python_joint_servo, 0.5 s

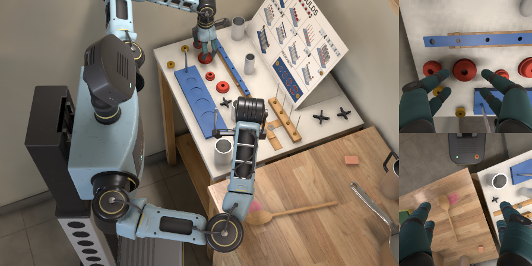R joints 85 17 -65 100 89 -114 -9, 411 -17 251, 0 0 -100, 0 100 0, 112, tips 19 -66 131, 19 66 131, -19 66 131, -19 -66 131. L joints 59 105 -81 104 -86 69 -71, 316 544 58, -1 -1 -100, 35 -94 1, 52, tips 19 34 131, 19 -34 131, -19 -34 131, -19 34 131. Torso joints 756. Base. Camera 271 -752 1550, 1 53 -85, 100 -1 0
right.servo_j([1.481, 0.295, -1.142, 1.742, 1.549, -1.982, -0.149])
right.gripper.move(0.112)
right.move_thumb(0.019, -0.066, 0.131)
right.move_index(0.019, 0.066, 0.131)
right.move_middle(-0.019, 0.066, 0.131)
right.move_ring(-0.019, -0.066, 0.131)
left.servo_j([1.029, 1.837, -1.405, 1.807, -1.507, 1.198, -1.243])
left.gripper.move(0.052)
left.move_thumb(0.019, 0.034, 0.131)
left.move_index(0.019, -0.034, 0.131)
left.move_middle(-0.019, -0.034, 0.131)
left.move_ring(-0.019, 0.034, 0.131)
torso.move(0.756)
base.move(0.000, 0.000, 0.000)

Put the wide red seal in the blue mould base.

left.servo_j([1.019, 1.836, -1.420, 1.794, -1.513, 1.168, -1.240])
left.gripper.move(0.055)
left.move_thumb(0.019, 0.036, 0.131)
left.move_index(0.019, -0.036, 0.131)
left.move_middle(-0.019, -0.036, 0.131)
left.move_ring(-0.019, 0.036, 0.131)
base.move(0.000, 0.000, -0.001)
